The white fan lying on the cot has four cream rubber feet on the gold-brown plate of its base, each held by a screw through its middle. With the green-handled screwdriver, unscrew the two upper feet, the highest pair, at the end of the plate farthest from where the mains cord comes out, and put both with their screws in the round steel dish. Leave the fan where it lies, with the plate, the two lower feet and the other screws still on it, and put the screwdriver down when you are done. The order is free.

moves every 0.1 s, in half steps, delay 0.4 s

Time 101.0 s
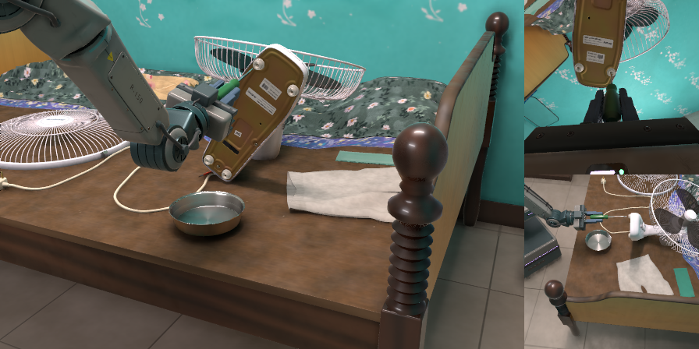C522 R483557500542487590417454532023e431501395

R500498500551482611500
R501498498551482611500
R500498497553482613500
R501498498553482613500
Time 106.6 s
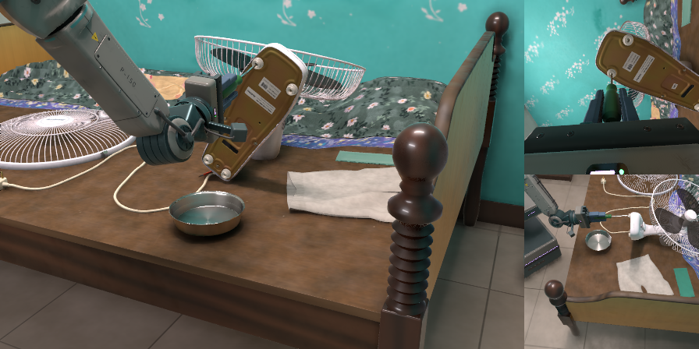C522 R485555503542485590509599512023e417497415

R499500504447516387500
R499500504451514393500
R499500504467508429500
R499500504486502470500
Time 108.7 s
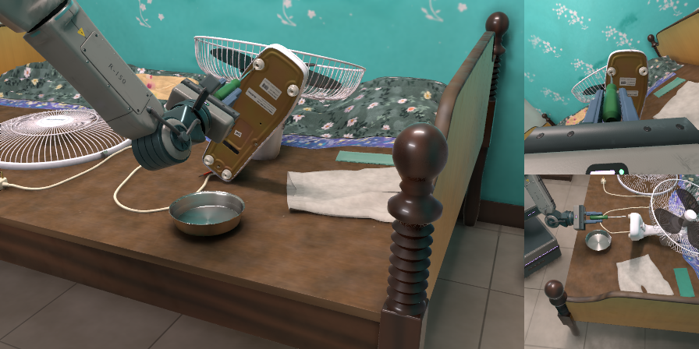C522 R485556499541487590576559474023e410497421

R500500500550484613500
R497500500550484613500
R497500500550482613500
R497500500553482613500
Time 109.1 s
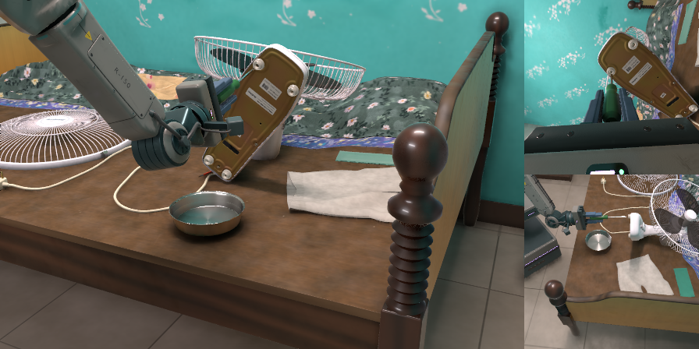C522 R484556499541487590510599510023e415496415

R497500500552484614500
R497500500552484614500
R497496500551482611500
R499498502551482611500
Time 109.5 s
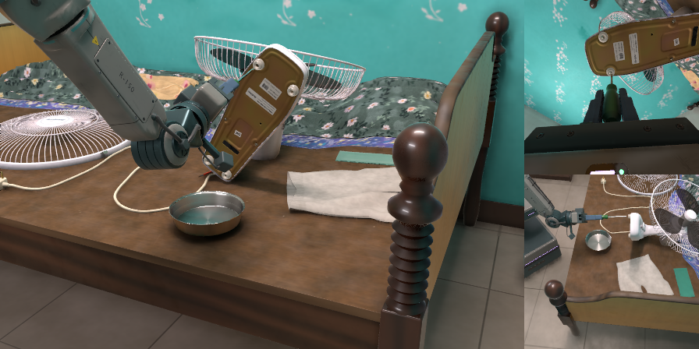C522 R484556499541487590437567539023e420497409

R497498500553482613500
R497498500552482614500
R498496499552482614500
R500496500553482613500
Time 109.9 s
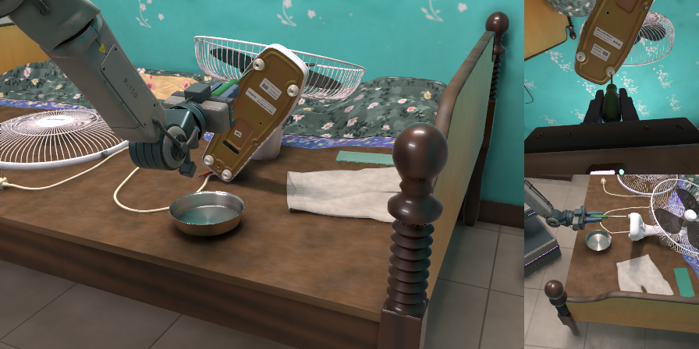C522 R483556500542486590409486540023e425498402

R500498500553482613500
R500498500553482613500
R500498500551482611500
R501498498551482611500
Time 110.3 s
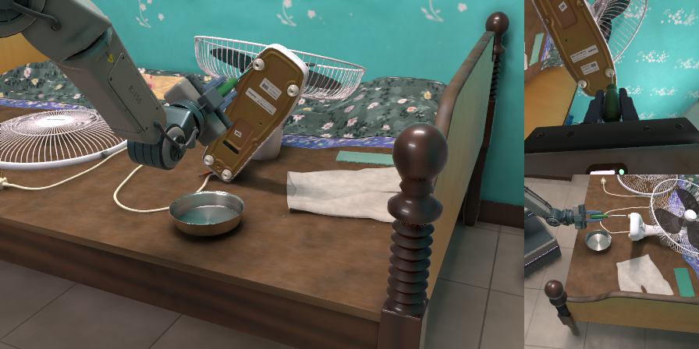C522 R482556500542487590448415512023e431501393

R501498498553482613500
R501498498553482613500
R501500498553482613500
R503500497551484611500
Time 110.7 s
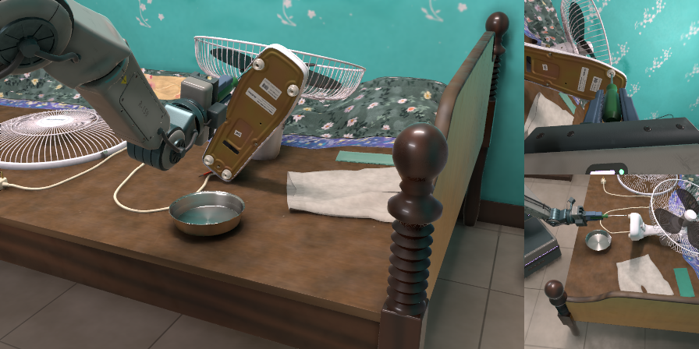C522 R482556500542487590524406475023e440508383

R501500498551484611500
R500502500553482613500
R501504498553482613500e535626464
R501502498551484606500
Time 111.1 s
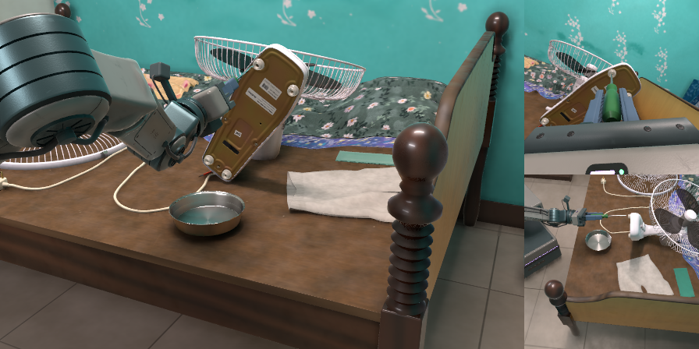C522 R482556500542487590583465456023e450522371

R502500501540488581500e519612487
R502502504526492554500e512596494
R502502504513496526500
hold
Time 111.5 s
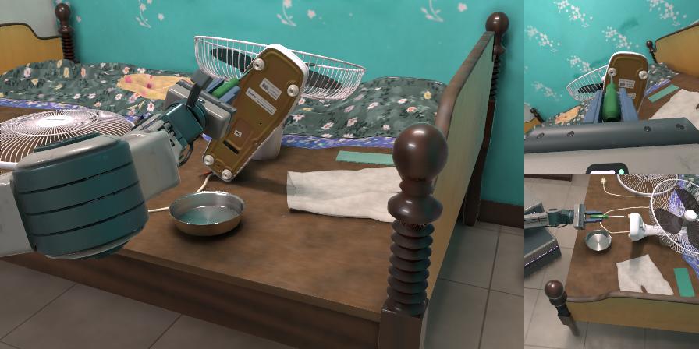C522 R482556500541488590581549469023e458545362

hold
R500500500500500500500
R500500500
R500498503
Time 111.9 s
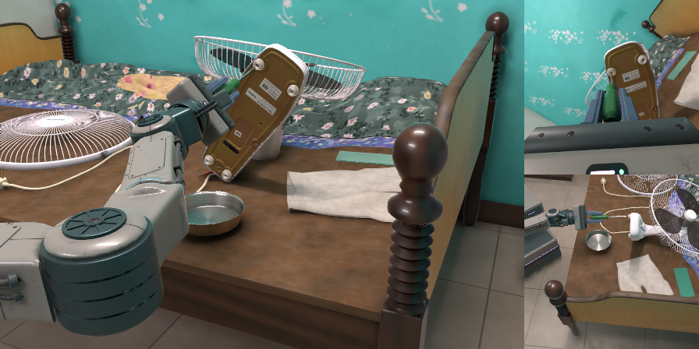C522 R483556501541487590561578483023e461564360

R504498508e502512507
R506500512e503522513
R508500512e502520510
R504500511500502497500e502512510
R504496511498502493500e501496514
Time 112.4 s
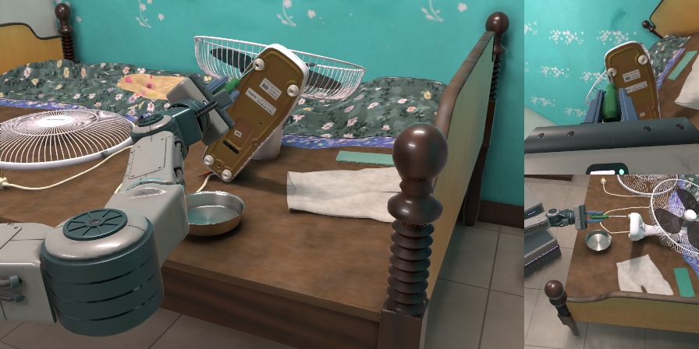C522 R483556501541487590561578484023e461564360

R501498508491504480500e501478506
R501498506482506462500
R496496505468508438500
R496496505458512412500
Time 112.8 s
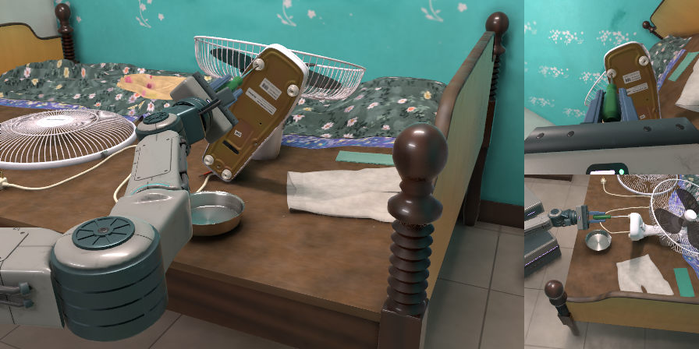C522 R484555504542487590562577483023e461567363

R493496505449514394500
R493494505447514387500
R493494505446514386500e464376535
R496496505447514387500e457384543
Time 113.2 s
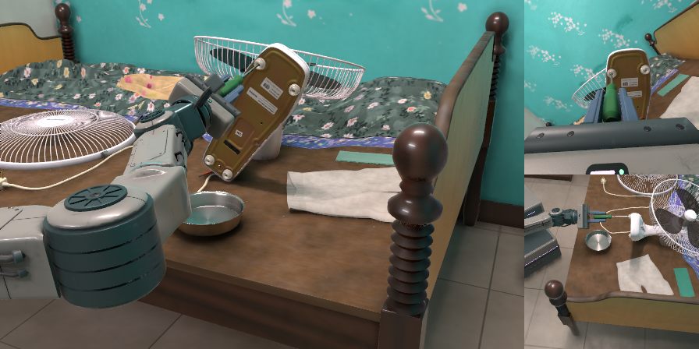C522 R484555504542487590581550469023e461559364

R496496505447516387500
R496496505447514387500
R496498505446514386500e441406566
R496498505446514386500
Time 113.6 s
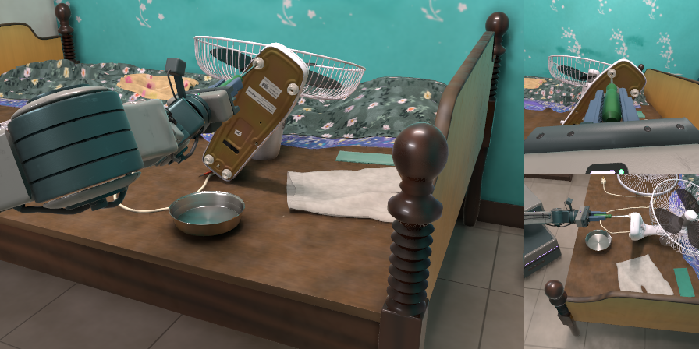C522 R484555504543487589584469455023e456536368

R498498506446514386500
R498500506447514387500
R498500506447514387500
R499502504447514387500
